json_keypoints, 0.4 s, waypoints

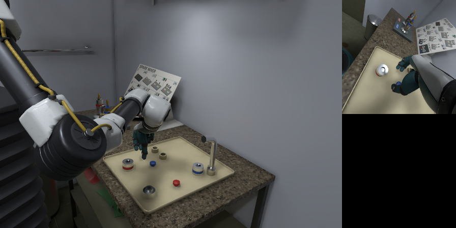R 375 -334 75, 0 0 -100, 66 75 0, 48, tips 15 15 124, 24 78 125, 6 79 125, -10 40 66, -21 39 59. Base. Camera -275 -731 512, 85 38 -36, 42 -90 5
{"arm": {"points": [374.6, -334.4, 194.8, 352.4, -359.5, 74.7, 397.5, -308.6, 75.0], "thumb": [14.5, 15.4, 124.3], "index": [23.9, 78.2, 125.2], "middle": [6.5, 78.6, 125.5], "ring": [-9.6, 40.2, 65.7], "little": [-21.5, 39.2, 59.2]}, "base": [0.0, 0.0, 0.000]}

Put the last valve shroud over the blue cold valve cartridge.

{"arm": {"points": [374.7, -334.1, 194.9, 352.3, -359.5, 74.8, 397.6, -308.3, 75.0], "thumb": [14.6, 15.5, 124.3], "index": [23.9, 77.6, 125.1], "ring": [-9.6, 40.0, 65.3], "little": [-21.3, 39.2, 59.2]}, "base": [0.0, 0.0, -0.197]}
